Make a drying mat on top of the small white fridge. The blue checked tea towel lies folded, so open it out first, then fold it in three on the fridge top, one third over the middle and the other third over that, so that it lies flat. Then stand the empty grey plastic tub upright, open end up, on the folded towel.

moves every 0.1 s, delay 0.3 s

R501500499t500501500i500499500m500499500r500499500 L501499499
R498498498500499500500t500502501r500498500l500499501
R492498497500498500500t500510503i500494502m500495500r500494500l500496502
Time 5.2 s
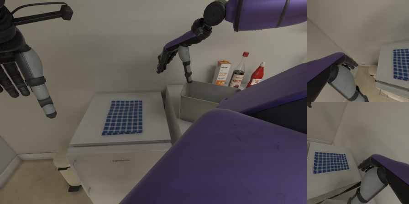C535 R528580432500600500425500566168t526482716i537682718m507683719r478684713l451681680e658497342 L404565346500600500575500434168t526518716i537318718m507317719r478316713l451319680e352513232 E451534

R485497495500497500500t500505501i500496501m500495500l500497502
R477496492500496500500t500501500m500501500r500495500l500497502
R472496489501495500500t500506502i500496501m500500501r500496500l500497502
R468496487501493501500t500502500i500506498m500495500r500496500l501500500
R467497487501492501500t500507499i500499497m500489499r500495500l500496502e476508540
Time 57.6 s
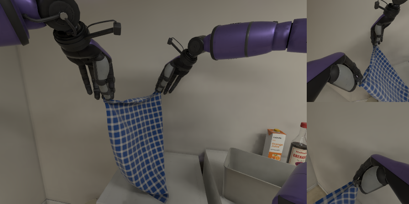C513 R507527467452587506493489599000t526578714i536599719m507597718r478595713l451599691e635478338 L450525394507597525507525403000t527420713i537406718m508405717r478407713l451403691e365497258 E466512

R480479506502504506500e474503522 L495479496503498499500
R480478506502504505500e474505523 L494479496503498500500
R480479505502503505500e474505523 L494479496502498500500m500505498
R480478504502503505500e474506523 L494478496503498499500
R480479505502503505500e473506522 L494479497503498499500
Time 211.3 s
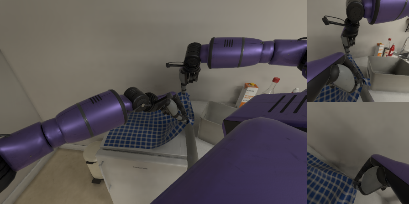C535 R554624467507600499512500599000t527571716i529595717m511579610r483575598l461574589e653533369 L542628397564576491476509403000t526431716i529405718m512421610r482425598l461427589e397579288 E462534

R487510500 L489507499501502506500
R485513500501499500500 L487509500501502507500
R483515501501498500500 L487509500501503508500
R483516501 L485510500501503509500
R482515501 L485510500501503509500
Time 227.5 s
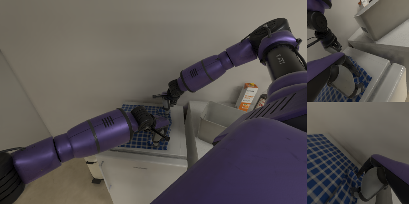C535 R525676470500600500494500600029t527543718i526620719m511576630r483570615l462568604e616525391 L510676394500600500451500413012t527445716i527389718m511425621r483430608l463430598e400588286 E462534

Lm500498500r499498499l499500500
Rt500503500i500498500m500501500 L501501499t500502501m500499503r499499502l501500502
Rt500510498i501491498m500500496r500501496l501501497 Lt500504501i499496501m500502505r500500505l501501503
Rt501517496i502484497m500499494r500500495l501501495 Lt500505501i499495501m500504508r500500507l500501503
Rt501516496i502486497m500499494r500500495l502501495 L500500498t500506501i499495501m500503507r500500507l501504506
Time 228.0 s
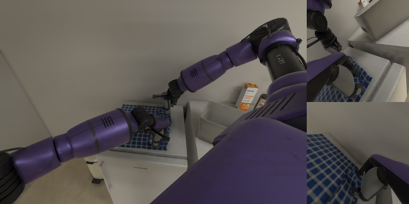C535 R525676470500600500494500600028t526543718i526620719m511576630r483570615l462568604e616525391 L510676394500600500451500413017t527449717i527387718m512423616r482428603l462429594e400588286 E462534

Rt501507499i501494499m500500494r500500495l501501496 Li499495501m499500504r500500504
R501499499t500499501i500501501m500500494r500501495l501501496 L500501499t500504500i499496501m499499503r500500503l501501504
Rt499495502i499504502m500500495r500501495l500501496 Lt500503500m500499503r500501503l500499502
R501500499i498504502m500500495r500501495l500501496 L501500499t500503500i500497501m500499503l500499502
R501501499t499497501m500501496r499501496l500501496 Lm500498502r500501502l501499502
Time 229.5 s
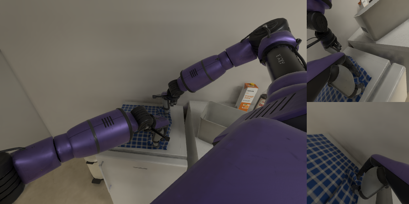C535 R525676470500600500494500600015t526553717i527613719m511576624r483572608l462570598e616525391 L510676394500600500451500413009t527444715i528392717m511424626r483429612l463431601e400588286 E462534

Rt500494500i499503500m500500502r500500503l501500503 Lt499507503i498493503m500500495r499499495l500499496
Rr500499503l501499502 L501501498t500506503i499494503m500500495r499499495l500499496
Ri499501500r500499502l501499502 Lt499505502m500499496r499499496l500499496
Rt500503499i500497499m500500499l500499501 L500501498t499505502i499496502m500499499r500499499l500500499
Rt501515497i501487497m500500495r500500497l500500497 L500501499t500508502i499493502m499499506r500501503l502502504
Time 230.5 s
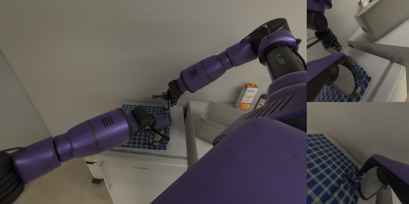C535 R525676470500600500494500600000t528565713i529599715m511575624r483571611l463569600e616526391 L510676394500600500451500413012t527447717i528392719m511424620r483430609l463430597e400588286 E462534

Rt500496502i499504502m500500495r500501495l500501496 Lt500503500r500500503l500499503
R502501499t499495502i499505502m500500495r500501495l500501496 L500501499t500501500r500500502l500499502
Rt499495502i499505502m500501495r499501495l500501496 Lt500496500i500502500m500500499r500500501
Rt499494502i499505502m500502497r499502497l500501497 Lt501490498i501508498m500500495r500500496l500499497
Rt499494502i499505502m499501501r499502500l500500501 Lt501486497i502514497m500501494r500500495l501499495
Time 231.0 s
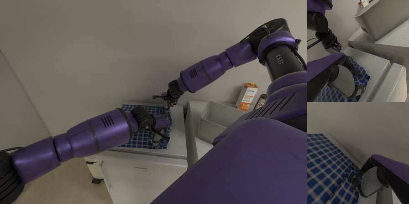C535 R525677470500600500494500600000t528567714i529598716m512576616r483571604l463571594e616526391 L510676394500600500451500413024t526453717i526383719m511424630r483429615l463432603e400588286 E462534

R502501499t500494502i499505502m499500503r500501502 Lt501481495i502519495m500501494r500500495
Rt500492502i499507502m499501506r500497504l501499503 Lt501485496i502515496m500500494r500500495l501499496
R502501499t499489502i498510501m500499507r500498511l501497509 Lt501492498i501507498m500500494r500499495l501499496
R502501499t499489501i498510501m500499513r500500508l500498506 Lt500502501i500498501m500500495r500499495l501499496
Rt499490501i498509501m500499511r500500506l500499504 L501500499t499505503i498495503m500500495r500499495l500499496
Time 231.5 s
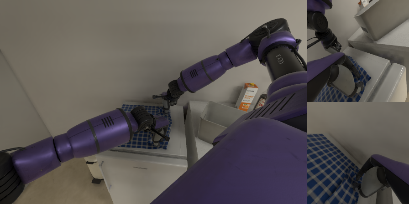C535 R525676470500600500494500600000t527563716i528602718m511577614r482573601l462572592e616526391 L510676394500600500451500413000t527438714i528397716m511425624r483429610l463431599e400588286 E462534

R503500498t500491501i499506501m500499506r500500504l500500503 Lt499507503i498494503m500500495r499499495l500499496
Rt500492502i498505501m500500503 L501501498i499495502m500499495r499499495l500499497
Rr500500503l501500503 Lm500498497r499498498l500499498
Ri499502500l501500502 L500501499t499502501m499499502r500498501l500500501
Lt500503502i499496502m499500505r500499504l501501504
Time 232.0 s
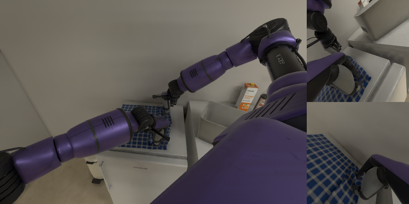C535 R525676470500600500494500600017t526551717i527613719m511576628r483571613l462569600e616525391 L510676394500600500451500413000t527436715i528400717m512424615r483428602l463429592e401588287 E462534

Rt501504499i501496499 Lt500503501i499495502m500500504r500501503l501501503
Rt501511498i502489498m500500496r500500496l500500498 Lt500505501i499494502m500500504r500500505l501503504
Rt501518496i502483496m500499494r500500495l501501496 L500501499t500507500i499492501m500504508r499499507l501504506
R501500499t501520495i502481495m500499494r500500495l501501496 Li499492501m499501513r500500507l500501509
Rt501511497i501490497m500500494r500500495l501501496 L500501499t499505500i498492501l500499506
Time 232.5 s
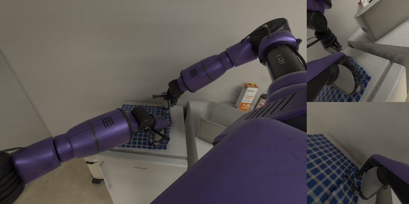C535 R525676470500600500494500600020t526549718i526615719m511576630r483571616l463569604e616525391 L510676394500600500451500413003t527440717i528398718m511423616r483427604l463429594e400588287 E462534

R501499499t500501500i500500501m500500494r500501495l501501496 Lt500503501i498493502r500501503l501500503
Rt500496502i499504502m500500495r500501495l501501496 Lt500501500i498494501r500501503l501500502
R502500499t500494502i499505502m500500495r500501495l500501496 Li498495501
R502501499i499505502m500500495r500501495l500501496 L501501499t500499500r500501502
Rt499496502m499502497r499502496l499501497 Lr500501501
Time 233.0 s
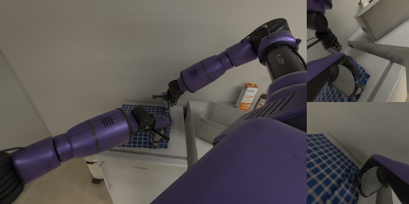C535 R525676470500600500494500600000t527568714i529596715m512576620r483571607l463570597e616526391 L510676394500600500451500413015t526448717i527390719m511424629r483428612l463432603e400588286 E462534

R502501499t499496502i499504502m499502500r499502500l500500501
Rm500501504r500500503l501499503 L500500498
R502501499t499496501i499503501r500499503l501499503 Lt500497499i500503499l500500499
Rt500494501i499505501m500499508r500499503l500499503 L500501499t501491498i502510498m500500496r500500496l500499496
Rt500492501i499507501m499499509r500500506l500499503 Lt501486497i502515496m500501494r500500495l501499495
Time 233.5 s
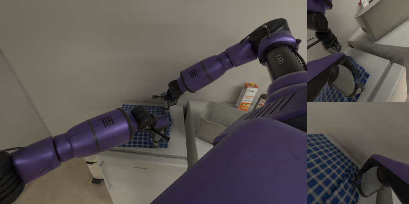C535 R525676470500600500494500600000t527564716i528601718m511577614r482573602l462572592e616526391 L510676394500600500451500413015t526448718i526388720m511424630r483429615l463432605e400588287 E462534

R502500499t500492501i499507501m499500509r500500507l500499503 Lt501486497i502515496m500500494r500500495l501499496
Rt500493501i499507501m500499505r500501506l500499503 Lt501492498i501508498m500500494r500500495l501499496
Rt500494501i499506501m500500504r500500504l500500503 Lt500499500i500501500m500500494r500499495l501499496
Ri499505501r500499503l501500503 L501500499t499503501i499497501m500500495r500499495l501499496
Rl501500503 L501501499t499505502i499495502m500500495r500499495l500499496
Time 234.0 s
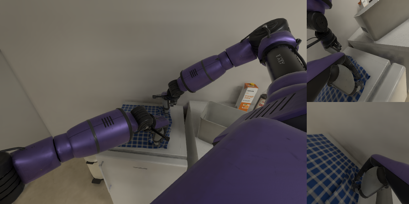C535 R525676470500600500494500600009t527557717i527607719m511576627r483572611l462570598e616526391 L510676394500600500451500413000t528433714i529403716m511424623r483429610l463430599e400588286 E462534

Rr500499502 Lt500505502i499494503m500500495r500499495l500499496
Ri499503500r500499501l500499502 L500501499t500504501m500498497r499498497l500499498
Rt499498500 Lt500502501m500499501r499499501l500500501
Rl501499501 L500501499m500500505r499500504l500501503
R503500499t500504499i500498499m500500499 Lt500501501i499496501m500500504r500501503l501501503
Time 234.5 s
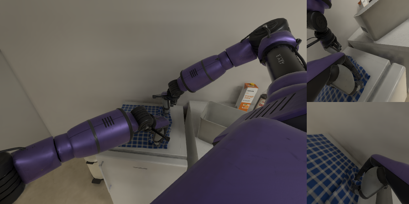C535 R525676470500600500494500600013t526553718i527610720m511576630r483571615l463569603e616526391 L510676394500600500451500413000t527437716i529401718m511424614r483428602l463428592e400588287 E462534

Rt501514497i501488497m500500495r500501496l501501497 Lt500503500i499494501m500500504r500502504l500501503
Rt502524493i503478493m500499494r500500495l501501495 Lt499505500i498493501m500500504r501503506l500500505
R501500499t502526492i504475492m500499494r500500495 Lt499505501i498493502r500503506l499499505
R501500499t501515495i502487495m500500494r500500495l501501496 L500500498t500504501i499493502m499500504r500500504l500500503
Rt501509498i501492498m500500494r500501495l501501496 Li499493502m499500504r500500503l500501502
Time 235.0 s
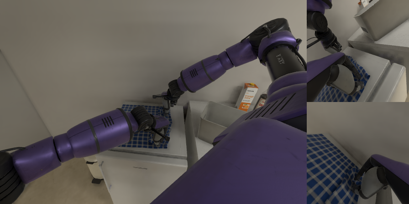C535 R525676470500600500494500600000t527562715i528602717m511576627r483571613l463569602e616526391 L510676394500600500451500413003t527440717i528399718m512423619r483429607l462430596e400588287 E462534

R502500499t501505499i501496499m500500495r500501495l501501496 Lt500501500i499494501m500500504r500499503l501501502
Rt500501500i500499500m500500495r499501495l500501496 Li499495501m500500504r500499503l501501502
R501501499t500499501i500501501m500500495r499501495l500501496 Lt500499500m500500504
Rt500496502i499503502m500500495r499501495l500501496 Li499496501m500500504l501501501
R502500499t500495502i499505502m500501496r500502496l500501497 L500501499l501501501
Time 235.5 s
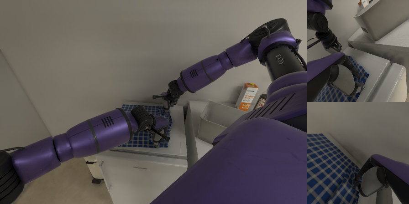C535 R525677470500600500494500600000t527570714i529595716m512576618r483571605l464571595e616526391 L510676394500600500451500413010t526445718i527392720m511424626r483431614l462430602e400588287 E462534

Ri499505502m500502499r500503499l500501500
Ri499505502m499501502r500502501l500500502 Lt500497499i500503499m499500500
Rt499495501i499506502m499501506r500499507l501500505 L501500499t501493498i501508498m500500496r500499496l500500497
R502501499t499493502i498508502m500499507l501498505 Lt501489497i502512497m500501494r500500495l501499496
R502500499t499493502i498508502m500499513r500497512l501497510 L501500499t501489497i502512497m500501494r500500495l501499496
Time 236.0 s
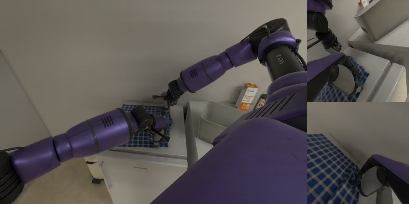C535 R525676470500600500494500600000t527566716i529597717m512578612r483574600l462572591e616526391 L510676394500600500451500413010t526444718i527391720m511424630r483430615l463431604e400588287 E462534

Rt500494501i499509502 L500500499i501507498m500500494r500500495l501499496
Rt500495501i499507502m499500508r500498505l501498505 L500500499t500498500i500501500m500500494r500499495l501499496
Ri499507501r500500502l500499502 L500501499t499502501i499497501m500500495r500499495l501499496
Rt500499500m500500502 Lt499503502i499496502m500500495r499499495l500499496
Rt500501500l500500501 L501501499t499504502i499496502m500500495r499499495l500499496
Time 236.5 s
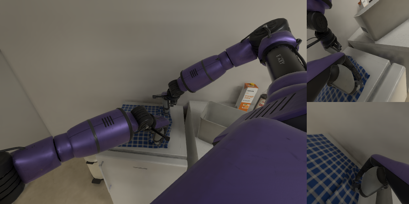C535 R525676470500600500494500600005t526558718i528603719m511576627r483570614l463569602e616526391 L510676394500600500451500413000t528431714i529405716m511424621r483430608l463430598e400588287 E462534

R502500499i498505501 Li499496501m500498497r499498497
Rt500501500 Li499497501m500499501r499498501l500501501
Ri499504501 Lm500500504r500499504l501501504
Rt500504499i500499500 L500501498t500502501i499497502r500501503l501501503
Rt501510497i501492498m500500496r500501497l500501497 Lt500504501i499495501m500502506r500502505l501501503
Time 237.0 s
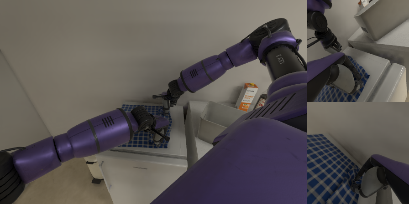C535 R525676470500600500494500600008t526558718i527607719m511577630r483570615l463568604e616526391 L510676394500600500451500413000t527434716i529403718m511423614r483428602l462428592e401588287 E462534

Rt501516496i502486496m500499494r500500495l501501495 Lt500505501i499494501m499501509r500503506l500501503
Rt501514496i502486496m500499494r500500495 L500501499i499494501m499500509r500503506l500501503
R502500499i501492498m500500494r500500495l501501496 Lt500504501i499494502m499498506r500500504l500501503
Rt501504499i501496499m500500494r500501495l501501496 Lt500504501i499494502m500499504r500500503l501500503
Rt500502500i500498500m500500495r500501495l501501496 Li499493501m500500502r500499503l501500503
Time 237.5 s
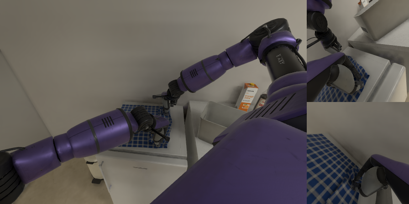C535 R525676470500600500494500600000t527568715i528599717m511576626r483571612l463569601e616526391 L510676394500600500451500413000t527437717i528401718m511425623r483430609l462430597e400588286 E462534

Rt500500501i500501500m500500495r499501495l500501496 L501501499t500503500i499494501l501500503
R501500499t500498501i500502501m500500495r499501495l500501496 Li499494501r500499502l500500503
Rm500501495l500501497 Li499494502l500501502
Rt500497501i499503501m500501499r500502499l500501500 L500500498
R502501499i499504501m500500503r500501502l500499503
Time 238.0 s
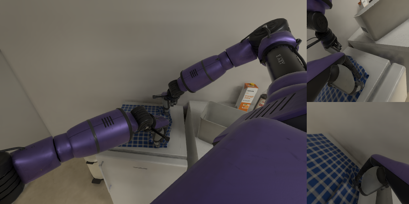C535 R525676470500600500494500600000t527569716i529597717m512577617r483571604l463571594e616526391 L510676394500600500451500413005t526441718i528397719m511424630r483430615l463431603e400588287 E462534

Rt500498501r500500503l501499503 L500501499t500496499i500503499m500500499r500500499l501500500
R502500499t500497501m499501506r500499503l501499503 Lt501488497i502512496m500500495r500499496l501499497
Rt500495501i499504502m499501507r500499503l500500506 Lt502482495i503518494m500501494r500500495l501499495
Rt500495501m499500508r500496507l500500506 Lt501484495i502516495m500501494r500500495
Rt500495501i499505502m500500504l500500505 Lm500500494r500500495l501499496
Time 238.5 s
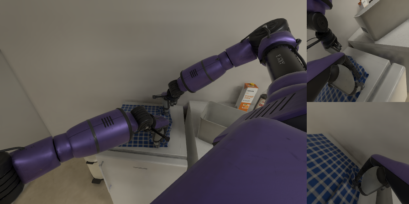C535 R525676470500600500494500600000t527567717i529598718m512577617r483572604l462571595e616526391 L510676394500600500451500413004t526440717i528397719m511423630r483430615l463432604e400588287 E462534

Rt500496500m500500504r500498505 L501500499m500500494r500499495l501499496
Ri499505501m500500503r500501503l500499502 Lt500492498i501507498m500500495r500499495l501499496
R502500499i499506501m500500503 Lt500496499i501504499m500500495r499499495l500499496
Rt500501500m500499502r500502502l501499501 Lt500498500i500501500m500500495r499499495l500499496
Ri499505501m500499502r500501502l501499501 Lt500500501i500499501m500500495r499499495l500499496
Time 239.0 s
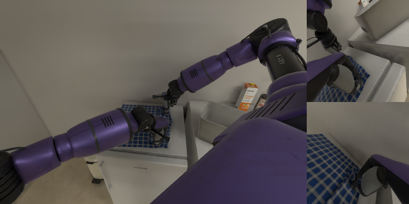C535 R525676470500600500494500600001t527561718i528600719m511577627r483568613l462570602e616526391 L510676394500600500451500413000t527431715i529407717m511424619r483429607l463430596e400588287 E462534

Ri499502500l501499501 L500501499t500502501i499497501m500499496r500498497l500499497
Rt500503499i500497499m500499498r500501499l501500499 Li499497501m500499499r500497499l500499500
Rt500506498i501493498m500499494r500500495l501501496 Lt499503501m500500502r500498502l501501502
Rt500508498i501491498r500500495l501501495 Li499496502m500501505r499500504l501502504
Rt501512497i502489497m500500494r500500495l501501496
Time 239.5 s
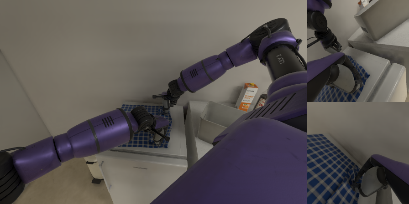C535 R525676470500600500494500600002t527561717i528602719m511577630r483570615l463569604e616526391 L510676394500600500451500413000t527431716i529407717m511422612r483428600l462428590e400588287 E462534

Rt502517494i503484494m500500494r499500495l500501496 L500500498t500503501i499495502m500501508r500500505l501502506
R502500500t502515495i503486495m500500495r499501495l500501496 Lt500503501i499494501m500501509r500500507l501502507
Rt501512496i502489496m500500495r500501495l500501496 Lt500503501i499494501m499499507r500500507l500500506
Rt501509497i501491497m500500495r500501495l500501496 L501501499i499494501m499500504l500500503
Rt500507498i500493498m500500495r500501495l500501496 Lt500502501i499494502m500500504r500501503l500500503
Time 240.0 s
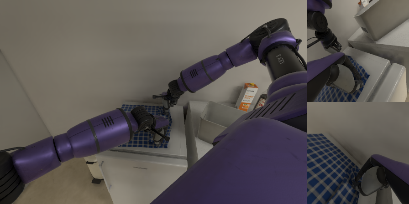C535 R525676470500600500494500600000t527569716i529595717m511576621r483570608l463570598e616526391 L510676394500600500451500413000t526434717i529406719m511424619r482427605l462430596e400588287 E462534

R501500499t501513496i502487495m500501495r499502496l500501496 Lt500498500i500499501r500502503l501501502
Rt501515496i502486495m500501496 Lt501493498i501504499m500500499r500502500l501500499
Ri502487495m500502497r499503498 Lt501489497i501508497m500501494r500500495l501499496
Rt501514496m500501498 Lt500494498i500505498l501499496
Rt502519493i503481493r500503499 Lt500493498i501506498m500500494r500499495l501499496
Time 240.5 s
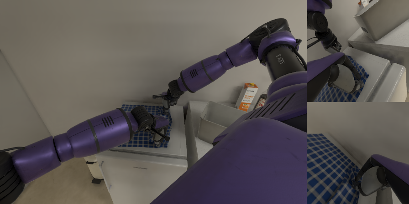C535 R525676470500600500494500600000t527568716i529594718m511577613r483571600l462572591e616526391 L510676394500600500451500413000t526435718i528402719m511424629r482428614l462431603e400588287 E462534

Rr500502499 Lt501487496i502512496m500500494r500499495l501499496
Rt503524491i505476490 Lt503478492i504520492m500500495r500499495l500499496
Rt503526490i505475489 Lt503477491i504522491m500500495r500499495l500499496
Ri504474489 Lt503477491m500500495r500499495l500499496
Li503522491m500500495r500499495l500499496
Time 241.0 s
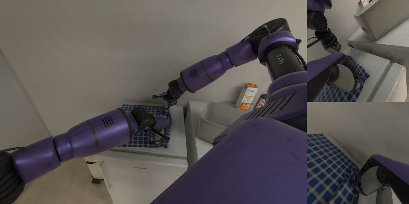C535 R525676470500600500494500600000t527569716i529594718m511579610r483575598l462573589e616526391 L510676394500600500451500413000t527427715i529409717m511424619r483428606l463430596e400588287 E462534

Lt503477491m500499496r499498496l500499497
Li504522490m500498497l500499498
Lt503476490m500498497r499498498
L500501499
hold
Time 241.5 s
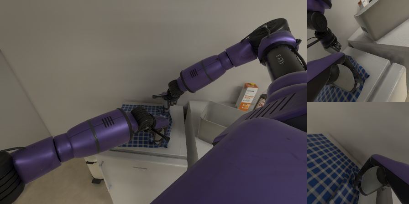C535 R525676470500600500494500600000t527569716i529594718m511579610r483575598l462573589e616526391 L510676394500600500451500413000t527426715i529410717m511423612r482426599l462427590e400588287 E462534

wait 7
R502498499 L501499498
R502496499 L501497498
R502494499 L500495499
R502493499 L500492499
R501491499 L501490499
R501490499 L502490499
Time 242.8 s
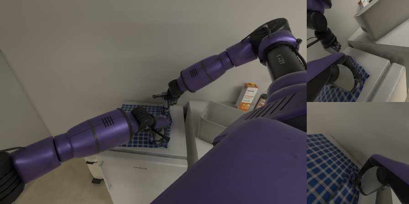C535 R525675470500600500494500600000t527569716i529594718m511579610r483575598l462573589e617525390 L510676393500600500451500413000t527426715i529410717m511421610r482425598l461427589e400587286 E462534

R502489499500500500500 L502490498499500500500
R500499498 L500499498500500500500t500504503i499495503m499502520r500504518l502505515
R500503498500500500500 Lt499502503i499497503
R500503499 Lt500500502i500499502r500502513
L500499500t501492497i501508497m500500502r500500501l500499501
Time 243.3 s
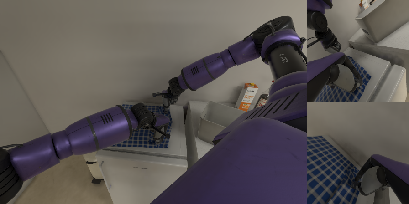C535 R525671470500600500494500600000t527569716i529594718m511579610r483575598l462573589e618524389 L510671394500600499451499413000t527426715i529410717m511422611r482426599l462427590e400585287 E462534

Lt502483494i503517494m501500495r500499495l500499496
Lt504469487i506530487r500500495l501499495
Lt504469488i506531487m500500494r500500495l501499496
Lm500500494r500499495l501499496
Lm500500495r500499495l501499496
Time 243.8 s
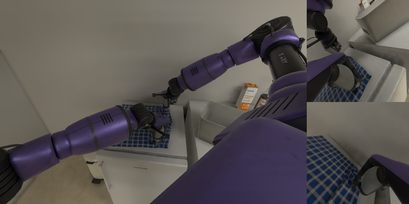C535 R524672470500600500494500600000t527569716i529594718m511579610r483575598l462573589e618524390 L510673394500600500451500413000t526427717i529409719m511424626r482429612l463431601e400586287 E462534

Lm500500495r500499495l501499496
L501498498t503474490i504525490m500500495r500499495l500499496
L501495498t503471489i505528488m500500495r500499495l500499496
L501492499t503473490i505526489r500499497
L501491500t502485494i502515493m500501504r500501503l501501503
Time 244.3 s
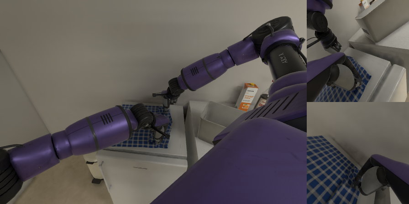C535 R524673470500600500494500600000t527569716i529594718m511579610r483575598l462573589e618524390 L510673394500600500451500413000t526426717i529409719m511423617r483428604l463429594e400586287 E462534

L501492500t499501499i497502498m500500511r500501506l501501506
L501493500t499513501i497488501m500500511r500501513l501504508
L500494501t500509501i498492501m500500511l501504506
L500495501t500514501i497486501r500500507l500502505
L501496501t500505500i499496500
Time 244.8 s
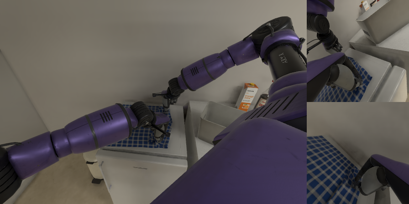C535 R524673469500600500494500600000t527569716i529594718m511579610r483575598l462573589e618524390 L510669394500600500451500413000t526428717i530408719m511424622r483429606l463430596e400584287 E462534

L502497502501500500500t500510500i498490500l500499502
L502497503t500503500i499497500l500499502
L502498504t500510500i499489500
L503498504t500516500i499483500
Lt500523500i499477500
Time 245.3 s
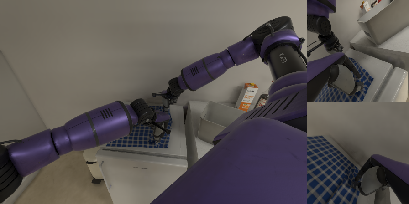C535 R524673469500600500494500600000t527569716i529594718m511579610r483575598l462573589e618524390 L510667395500600500451500413008t526443718i527394720m511424631r483429616l463433603e400583288 E462534

Lt500520500i500480500
hold
hold
hold
hold
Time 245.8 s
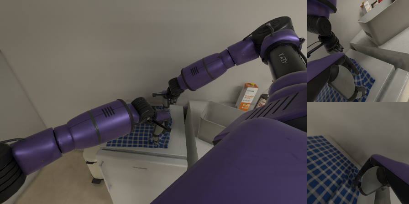C535 R524673469500600500494500600000t527569716i529594718m511579610r483575598l462573589e618524390 L511667397500600500451500413050t526471718i526365720m511424631r483429616l463432604e402582288 E462534

hold
L498500503499497501500t500499500i500501500
L496501507498495501500t500498500
L496503507499495501500
L497504504500496501500
L499504501
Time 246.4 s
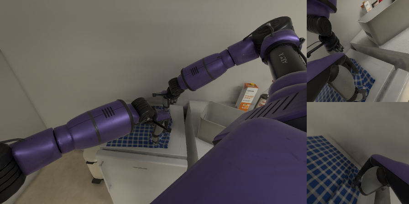C535 R524672470500600500494500600000t527569716i529594718m511579610r483575598l462573589e618524390 L510667399500600499453499412053t526473718i526364720m511424631r483429616l463432604e404582289 E462534

L500505499
L501508498
L500509499
L500505499
hold
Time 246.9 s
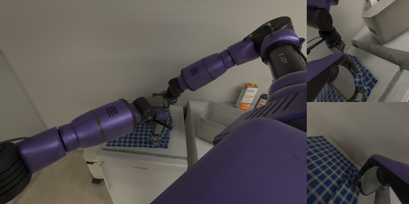C535 R524673470500600500494500600000t527569716i529594718m511579610r483575598l462573589e618524390 L509670401499600498457498410051t526472718i526364720m511424631r483429616l463432604e406582289 E462534

hold
L501499498500500500500
hold
L500501499
L501502499
